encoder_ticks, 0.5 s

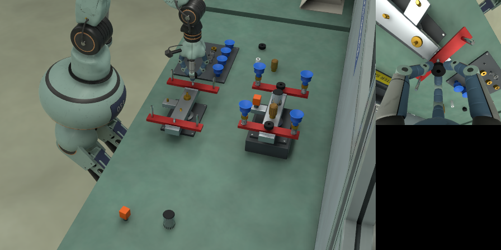R joints 2 0 123 1 48 -105, 346 -11 120, 0 1 -100, -22 98 1, 23, tips 0 -19 145, 17 10 146, -17 10 146. Torso joints 230. Base. Camera 780 -1466 1230, -22 71 -66, 96 29 -1
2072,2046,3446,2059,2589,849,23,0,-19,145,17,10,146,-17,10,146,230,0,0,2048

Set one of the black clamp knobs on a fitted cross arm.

2070,2053,3445,2052,2586,855,8,0,-2,137,-5,-2,133,4,-4,133,230,0,0,2048
